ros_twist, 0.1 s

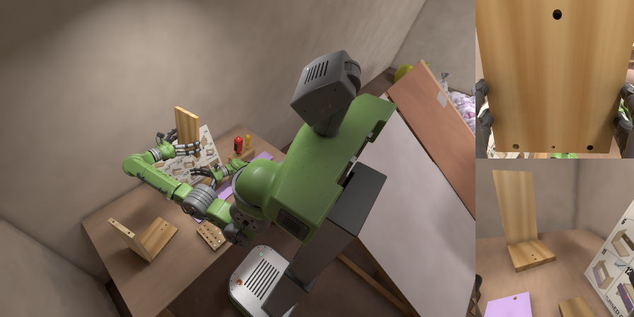R 543 55 154, 32 95 -3, 95 -32 0, 126, tips 18 -90 136, 18 90 136, -18 90 136, -18 -90 136. L 574 48 460, -3 -99 -13, -100 1 9, 126, tips 18 75 145, 18 -76 145, -18 -76 145, -18 75 145. Base. Camera -72 484 1158, 42 -53 -74, -76 -65 3

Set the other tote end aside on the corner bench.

right_twist: {linear: {x: 0.000, y: 0.000, z: 0.000}, angular: {x: 0.00, y: 0.00, z: 0.00}}
right_gripper: {position: 0.126}
right_thumb: {thumb_x: 0.000, thumb_y: 0.000, thumb_z: 0.000}
right_index: {index_x: 0.000, index_y: 0.000, index_z: 0.000}
right_middle: {middle_x: 0.000, middle_y: 0.000, middle_z: 0.000}
right_ring: {ring_x: 0.000, ring_y: 0.000, ring_z: 0.000}
left_twist: {linear: {x: -0.008, y: 0.059, z: -0.039}, angular: {x: -0.32, y: -0.21, z: 0.25}}
left_gripper: {position: 0.120}
left_thumb: {thumb_x: 0.000, thumb_y: 0.000, thumb_z: 0.000}
left_index: {index_x: 0.000, index_y: 0.000, index_z: 0.000}
left_middle: {middle_x: 0.000, middle_y: 0.000, middle_z: 0.000}
left_ring: {ring_x: 0.000, ring_y: 0.000, ring_z: 0.000}
cmd_vel: {linear: {x: 0.000, y: 0.000}, angular: {z: 0.00}}
